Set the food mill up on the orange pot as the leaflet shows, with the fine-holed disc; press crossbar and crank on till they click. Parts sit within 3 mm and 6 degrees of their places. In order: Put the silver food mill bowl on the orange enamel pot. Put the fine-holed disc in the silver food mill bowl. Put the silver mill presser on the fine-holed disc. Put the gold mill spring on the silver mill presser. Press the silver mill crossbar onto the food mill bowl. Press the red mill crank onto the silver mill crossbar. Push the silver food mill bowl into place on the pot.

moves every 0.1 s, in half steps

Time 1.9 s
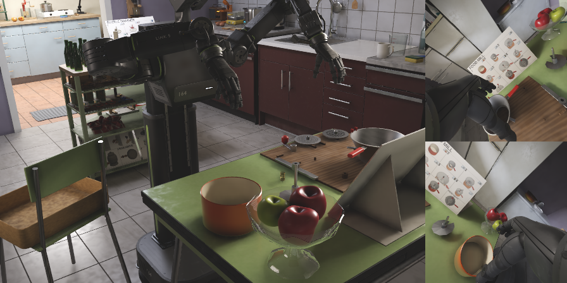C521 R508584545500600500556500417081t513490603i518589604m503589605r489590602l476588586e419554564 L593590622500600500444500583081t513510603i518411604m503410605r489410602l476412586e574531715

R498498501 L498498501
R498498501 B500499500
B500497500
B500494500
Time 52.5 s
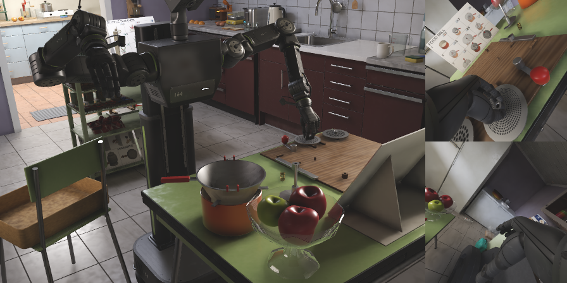C521 R438566505510597476539474412081t513490603i518589604m503589605r489590602l476588586e374564580 L588659663500600499468501595014t512475605i520451606m505445605r491466555l483467550e573566741

Lt500497499i499504499m500502500
Lt501490497i499507498m500506499r500500499l500500499
Lt502485494i498511496m500508497r500500497l500500498
Lt502483494i498511496m500508497
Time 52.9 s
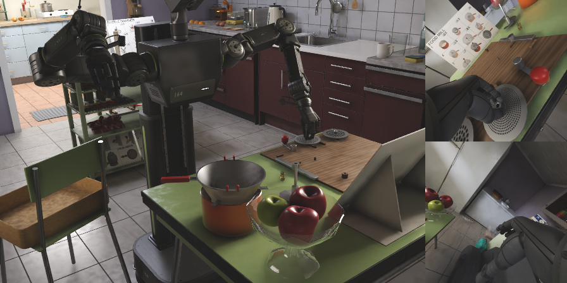C521 R438566505510597476539474412081t513490603i518589604m503589605r489590602l476588586e374564580 L588659663500600499468501595010t512473604i521452606m505448605r491466554l482467549e573567741

Lt502482494i497511496l501500498
Lr500500498l501500498
Lr500500498
Lt503483494m499507497r500500498l500500498
hold
Lr500500498l500500498
L500488500
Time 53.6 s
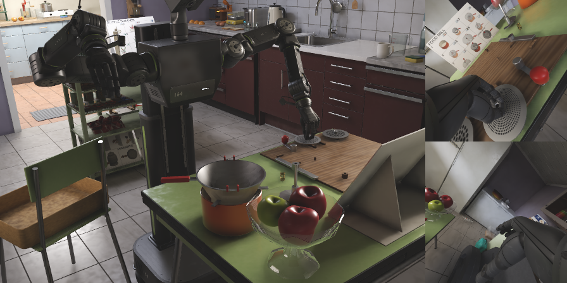C521 R438566505510597476539474412081t513490603i518589604m503589605r489590602l476588586e374564580 L588659663500600499468501595009t511472604i520453606m504448605r492467550l482467545e573567741

L499466498
L488444482500502500500r500499498l500499499
L471434455500504500500
L454438425500506500500
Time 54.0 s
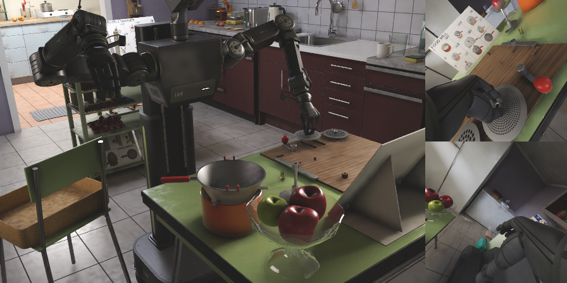C521 R438566505510597476539474412081t513490603i518589604m503589605r489590602l476588586e374564580 L587652660500600500468501595009t512472604i520453606m504448605r492466548l482466544e572562741

L441448402500506500500
L435458389500506500500
L431462383500506500500
L430464381498506501500
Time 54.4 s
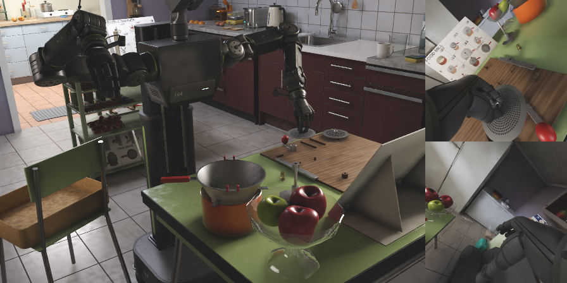C521 R438566505510597476539474412081t513490603i518589604m503589605r489590602l476588586e374564580 L577645643500600500471500596009t512472604i520453606m504448605r492466548l482466543e578573735

L427462380497506499500
L427464380497506499500e541626383
L427464380499506498500e532616358
L429464379499506498500e522596343
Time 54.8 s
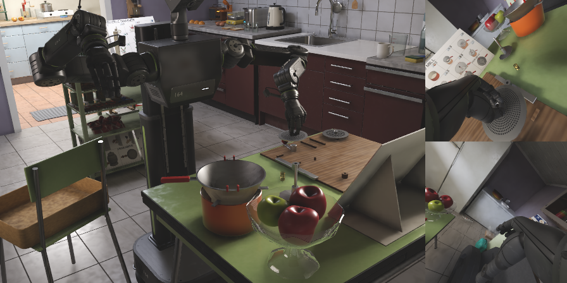C521 R438566505510597476539474412081t513490603i518589604m503589605r489590602l476588586e374564580 L565639623500600500475500597009t512472604i520453606m504448605r492466548l482466543e585594717

L427464380500508500500e514564334
L427462380e509528334
L427462380500508500500e504492333
L427462380e498466339
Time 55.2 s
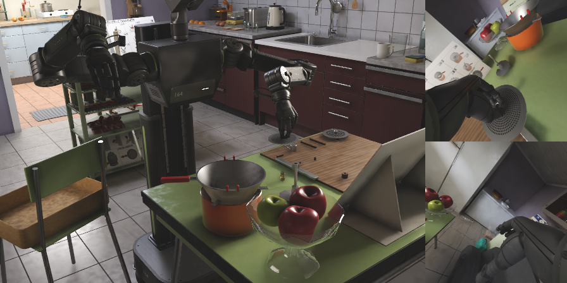C521 R438566505510597476539474412081t513490603i518589604m503589605r489590602l476588586e373564580 L553634603499600500478499598009t512472604i520453606m504448605r492466548l482466543e587601690

L427464380499508498500e488448346
L430464381e479430354
L430464381497506499500e467420361
L430464381497506499500e459408371
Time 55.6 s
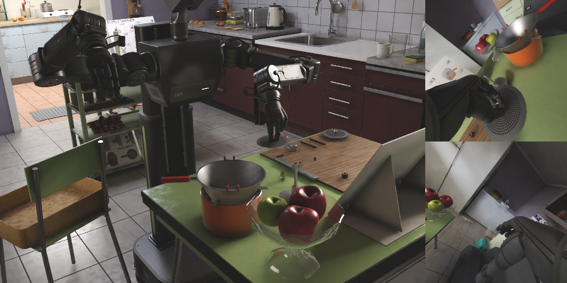C521 R438566505510597476539474412081t513490603i518589604m503589605r489590602l476588586e373564580 L542628583500600501482499598009t512472604i520453606m504448605r492466548l482466543e585591665

L430464381497506499500e447406377
L433464382497506499500t504483493r500499499l500499499e434428383
L433462382498506501500e423454393
L433462382498506501500e412474397
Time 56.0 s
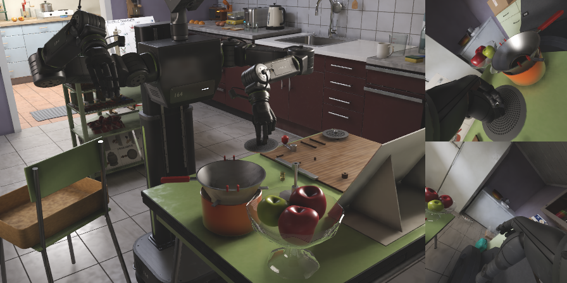C521 R438566505510597476539474412081t513490603i518589604m503589605r489590602l476588586e373564580 L530623563501600501485499599008t512471604i520453606m504448605r492465547l482465543e574579645

L430464381497506502500e402480401
L430464381497506502500
L430464381496506500500
L431466383496506500500
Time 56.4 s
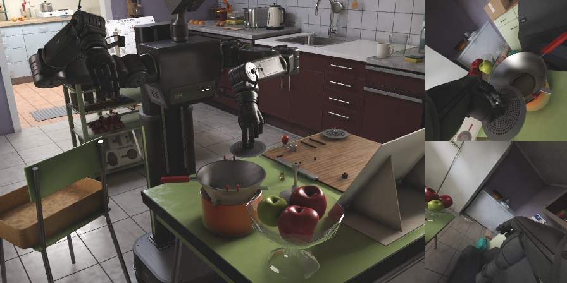C521 R438566505510597476539474412081t513490603i518589604m503589605r489590602l476588586e374565580 L518617543501600502489499599008t513471603i519454606m504448605r492465547l482465543e557576629

L435472385496506500500t501485495m501508497r499499500
L443488401i499506497m501510496
L457512426496504500500
L474534453
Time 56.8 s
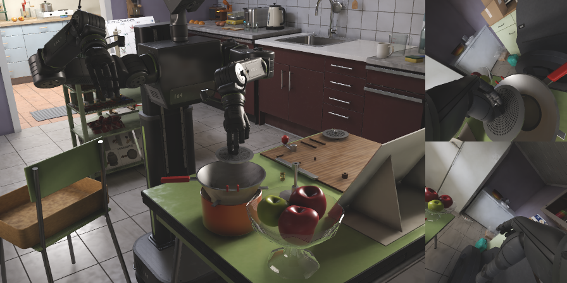C521 R438566505510597476539474412081t513490603i518589604m503589605r489590602l476588586e374565580 L508614525501600501492499600005t513470604i519457604m506447605r491464547l482465543e535576619

L490546478i499504499
L500544493
L503530501498500501500
L502516503t499491497i500502499m499508497
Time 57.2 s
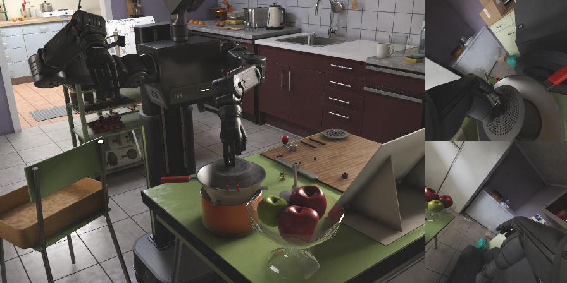C521 R438566505510597476539474412081t513490603i518589604m503589605r489590602l476588586e374565580 L507621522500600500493500600006t513470604i519456605m506447605r491464547l482465543e530579617

hold
hold
hold
L502498503
hold
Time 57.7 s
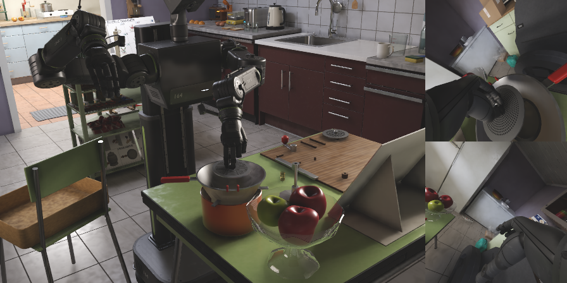C521 R438566505510597476539474412081t513490603i518589604m503589605r489590602l476588586e374565580 L507622522500600500493500600006t513470604i520456605m505447605r491464547l482465543e529580617

Lt500489496i499503499m500510496
hold
Lt500488496
hold
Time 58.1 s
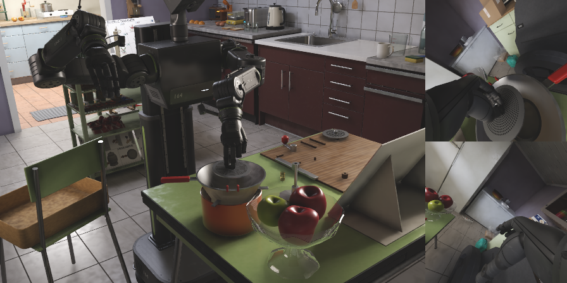C521 R438566505510597476539474412081t513490603i518589604m503589605r489590602l476588586e374565580 L507622522500600500493500600006t513470604i520457605m506447605r491464547l482465543e529580617

L502498506m499510495
L503498508t500487495m499511495
hold
hold
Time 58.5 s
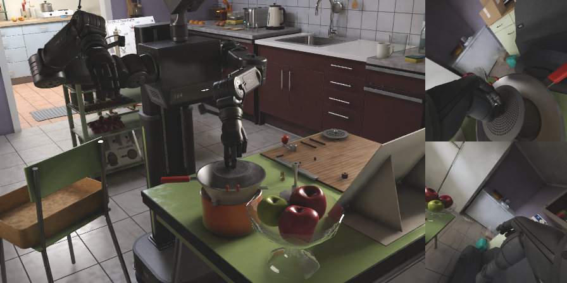C521 R438566505510597476539474412081t513490603i518589604m503589605r489590602l476588586e374565580 L507622522500600500493500600005t513470604i520457605m505447605r491464547l482465543e530580617

Lt499486495
Lm500511495
hold
L500500504t500485495i499504499m500512495
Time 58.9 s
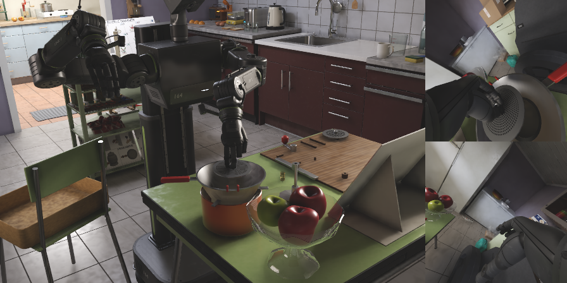C521 R438566505510597476539474412081t513490603i518589604m503589605r489590602l476588586e374565580 L507622522500600500493500600005t513470604i519457605m505447605r491464547l482465543e530580617

L497522507496500498500
L494548506493500497500
L494570506493500497500
L497582507493500497500
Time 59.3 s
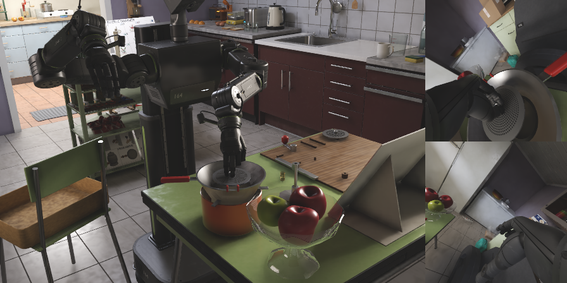C521 R438566505510597476539474412081t513490603i518589604m503589605r489590602l476588586e374565580 L506630522502600497493503600005t513470604i519457605m506447605r491464547l482465543e532584618

L497580507
L499572506
L499554506
L500540504t500485494i500502499m499513494
